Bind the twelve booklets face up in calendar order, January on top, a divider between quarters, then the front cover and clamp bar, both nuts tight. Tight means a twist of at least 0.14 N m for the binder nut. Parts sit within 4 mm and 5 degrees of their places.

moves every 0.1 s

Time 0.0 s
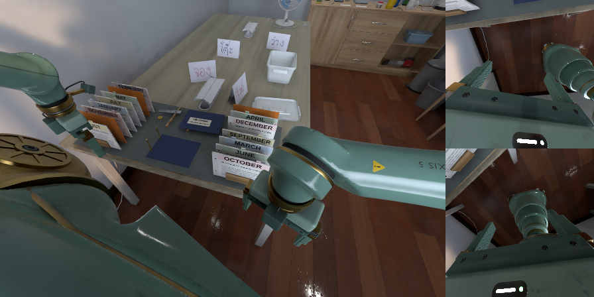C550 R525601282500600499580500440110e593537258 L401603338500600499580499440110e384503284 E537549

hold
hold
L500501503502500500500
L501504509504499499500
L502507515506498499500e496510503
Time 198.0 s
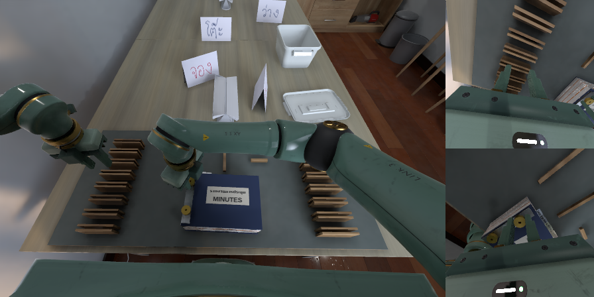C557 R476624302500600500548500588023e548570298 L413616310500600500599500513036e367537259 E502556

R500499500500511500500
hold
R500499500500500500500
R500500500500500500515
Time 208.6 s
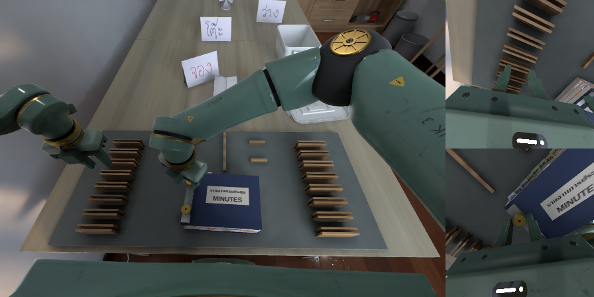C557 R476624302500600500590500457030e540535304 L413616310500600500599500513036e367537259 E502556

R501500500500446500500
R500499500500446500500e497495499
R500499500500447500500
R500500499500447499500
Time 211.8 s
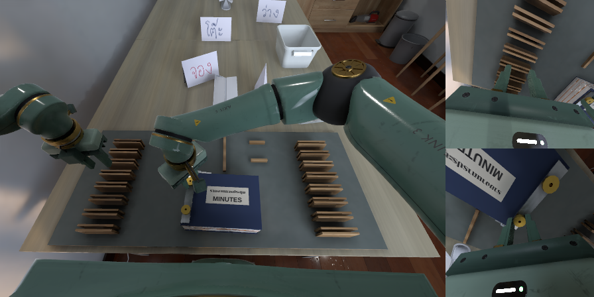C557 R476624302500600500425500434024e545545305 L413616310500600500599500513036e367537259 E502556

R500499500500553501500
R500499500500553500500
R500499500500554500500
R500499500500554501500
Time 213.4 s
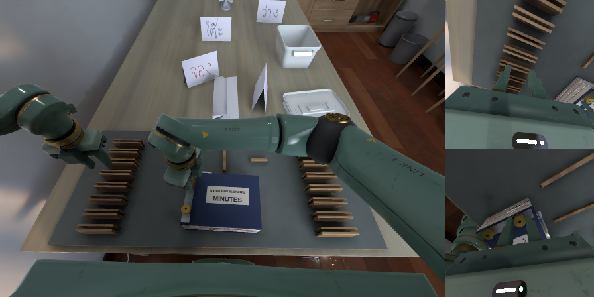C557 R476624302501600500528500596024e549567299 L413616310500600500599500513036e367537259 E502556

R500499500500496500515
R500499500500490500506
R500499500500473500500
R500499499500456500500
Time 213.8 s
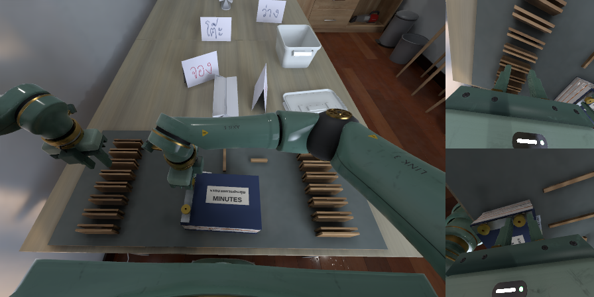C557 R476624302500600500500500600030e548565300 L413616310500600500599500513036e367537259 E502556

R500499499500448500500
R500500499500447500500
R500500499500446500500
R500499499500446500500
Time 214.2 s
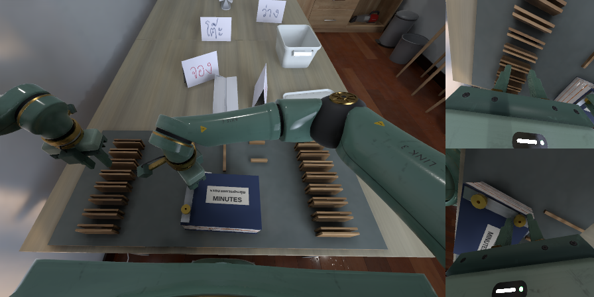C557 R476624302500600500429500570030e548558302 L413616310500600500599500513036e367537259 E502556

R500499500500447500500
R500499500500447500500
R500499499500447499500
R500499499500446500500
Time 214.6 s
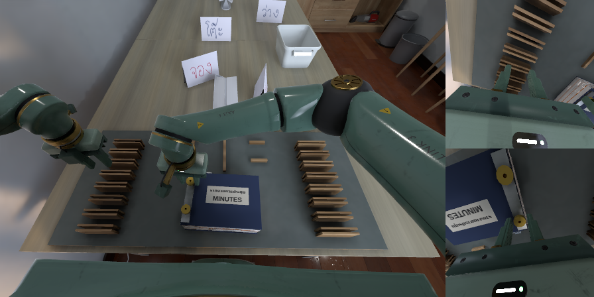C557 R476624302500600500400500498030e546551304 L413616310500600500599500513036e367537259 E502556

R500500500500446500500
R500500500500447500500
R500499500500447500500
R500499499500446500500
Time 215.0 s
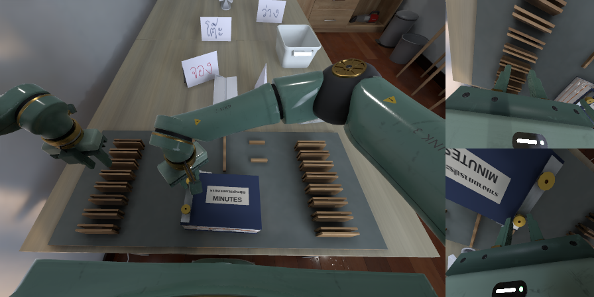C557 R476624302500600500431500427030e545545305 L413616310500600500599500513036e367537259 E502556

R500500499500447500500
R500499500500447500500e498492500
R500499500500447500500
R501500499500446500500
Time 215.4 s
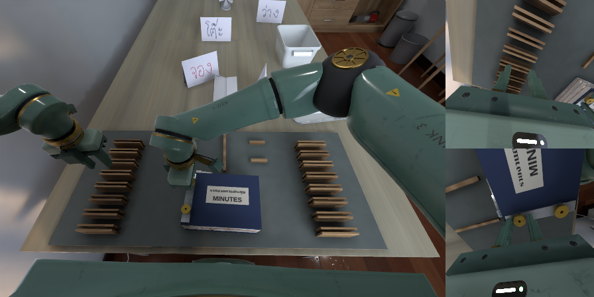C557 R476624302500600500503500400030e543541305 L413616310500600500599500513036e367537259 E502556

R501500499500446500500
R500499500500446500500
R500499500500447500500
R500499500500447500500
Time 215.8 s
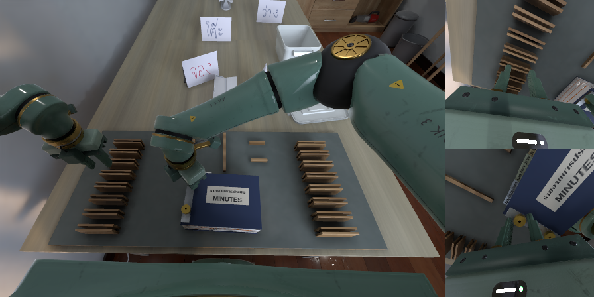C557 R476624302500600500574500432030e541537304 L413616310500600500599500513036e367537259 E502556

R500500499500447500500
R500500499500446500500
R501500500500446499500
R500499499500446499500
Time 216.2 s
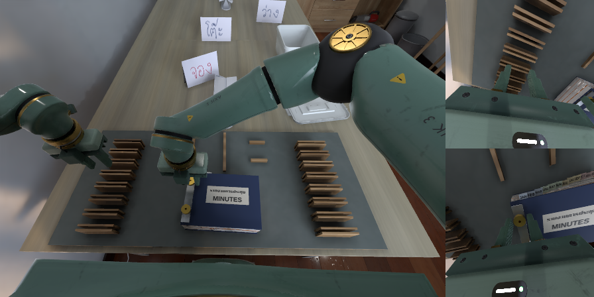C557 R476624302500600500600500506030e539534304 L413616310500600500599500513036e367537259 E502556

R500499500500447500500
R500499500500447500500
R500500499500446500500
R500500499500450500500
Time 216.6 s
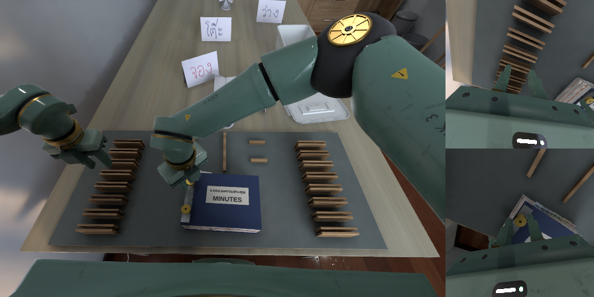C557 R476624302500600500566500575030e538531303 L413616310500600500599500513036e367537259 E502556

R501499500500469500500
R500499500500489500500
hold
hold
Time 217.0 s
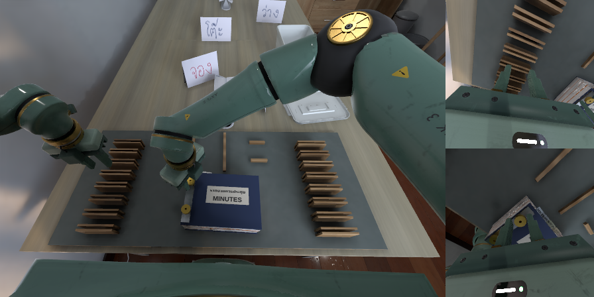C557 R476624302500600500551500586030e537530303 L413616310500600500599500513036e367537259 E502556

R501500500500503500488
R501500500500509500500
R501500500500526500500
R500500500500543500500
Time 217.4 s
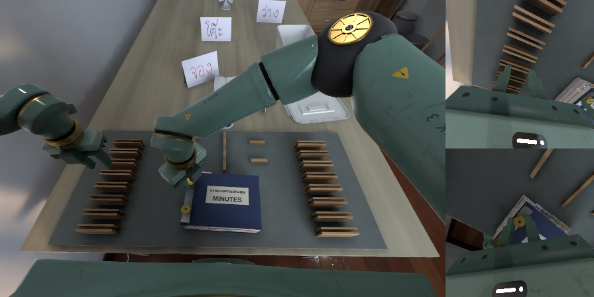C557 R477624302500600500572500569023e538531303 L413616310500600500599500513036e367537259 E502556

R500500500500551500500e505509502
R500500501500552500500
R500500501500552500500
R500500501501553500500
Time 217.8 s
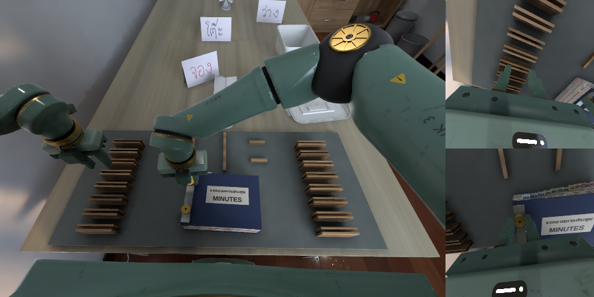C557 R476624302500600499600500499023e539534304 L413616310500600500599500513036e367537259 E502556

R500500501501553500500
R500500501500553501500
R500499501500553501500
R501499501500552500500
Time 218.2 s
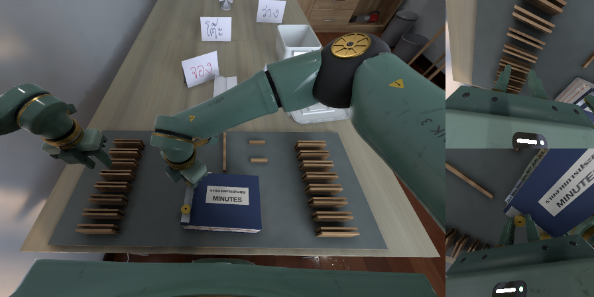C557 R476624302500600499570499429023e541536304 L413616310500600500599500513036e367537259 E502556

R501499501501553500500
R501499501501553500500
R501499500500552500500
R501499500500553500500
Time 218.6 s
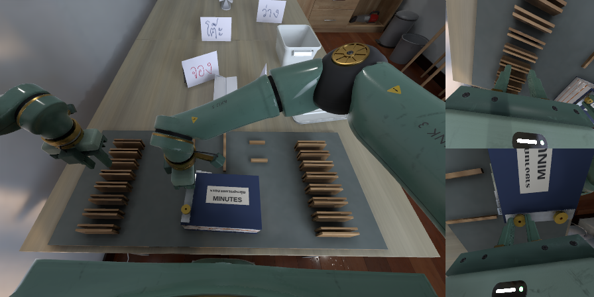C557 R476624302500600499500499400023e543540305 L413616310500600500599500513036e367537259 E502556

R501499500500553500500
R500499500500553500500
R500499500500553500500
R500499500500553501500
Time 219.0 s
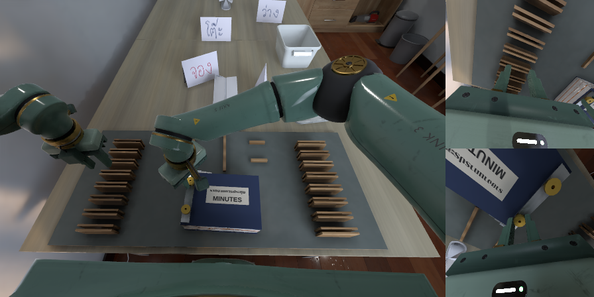C557 R476624302500600500429500430023e544544305 L413616310500600500599500513036e367537259 E502556

R501499500501552501500e506515499
R501499500500552500500
R500499500500553500500
R500499500500553500500
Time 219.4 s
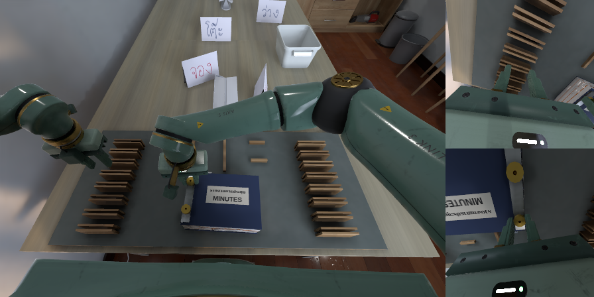C557 R476625303500600500400500500023e546550304 L413616310500600500599500513036e367537259 E502556

R500499500500552501500
R500499500500552501500
R500499500500553501500
R500499500500553501500
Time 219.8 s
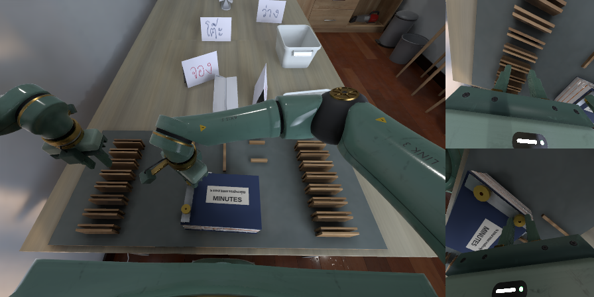C557 R477625303500600500429500571023e548556303 L413616310500600500599500513036e367537259 E502556

R500499500500552500500
R500499500500552500500
R500499500500553501500
R500499500500549501500
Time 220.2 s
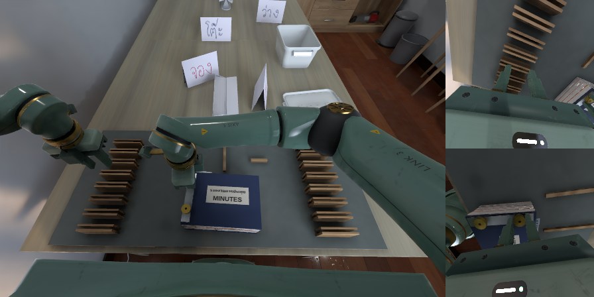C557 R477625303501600500499500600023e548562301 L413616310500600500599500513036e367537259 E502556

R500499500500531501500
hold
hold
R500499500500500500500
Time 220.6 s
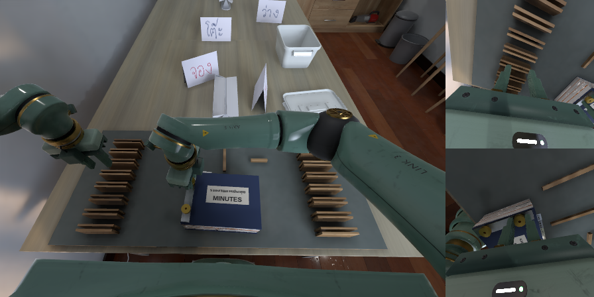C557 R477625303500600500517500599023e549565300 L413616310500600500599500513036e367537259 E502556

R500499500500500500515
R500499500500500500507
R500499499500496500500
R500499499500478500500
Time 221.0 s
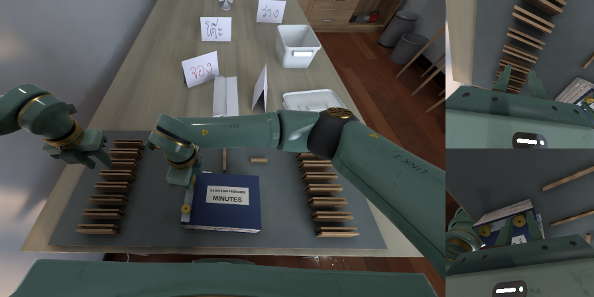C557 R476624303500600500511500599030e549564300 L413616310500600500599500513036e367537259 E502556

R500500499500458500500
R500500500500449500500
R500499500500447500500
R500499499500447500500
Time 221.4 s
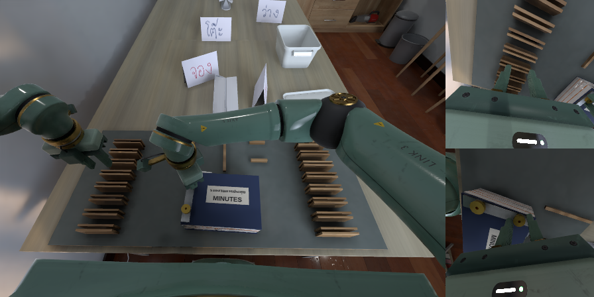C557 R477624303500600500441500581030e548558302 L413616310500600500599500513036e367537259 E502556

R500500499500447500500
R500500499500447500500
R500499500501447500500
R500499500501447500500
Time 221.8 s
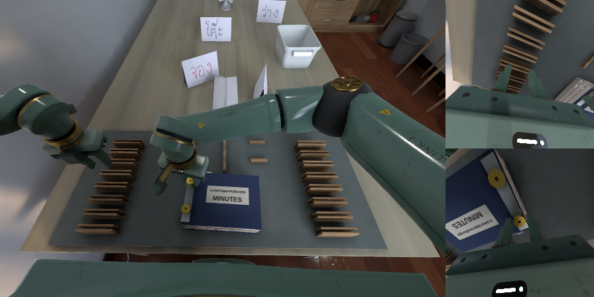C557 R476625303499600500401499515030e547552304 L413616310500600500599500513036e367537259 E502556

R500499499500448499500
R500499499500448499500
R500499500500451500500e498492501
R500500500500469500500
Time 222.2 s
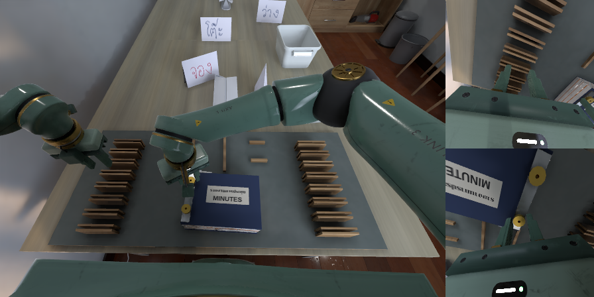C557 R476624303500600500416500446030e545547305 L413616310500600500599500513036e367537259 E502556

R501500500500489500500
hold
hold
R500499499500500500470
hold
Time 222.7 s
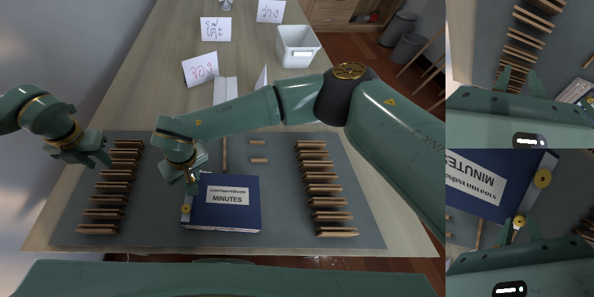C557 R476624303500600500418500442030e545546305 L413616310500600500599500513036e367537259 E502556

hold
hold
R500500499500503500500
R500500499500519500500
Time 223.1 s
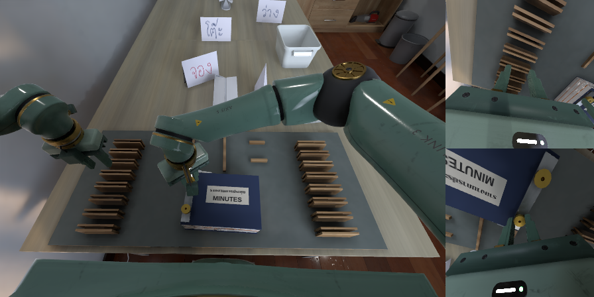C557 R476624303500600500417500444022e545546305 L413616310500600500599500513036e367537259 E502556

R500500500500536500500
R500500500500544501500
R500499500500545501500
R500499500500545500500
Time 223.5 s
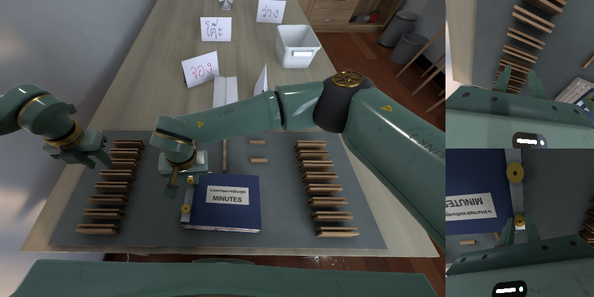C557 R477624303500600500400500499022e546550304 L413616310500600500599500513036e367537259 E502556

R500499500500545501500
R500499500500541501500
R500499500500535500500
R500499500500522500500
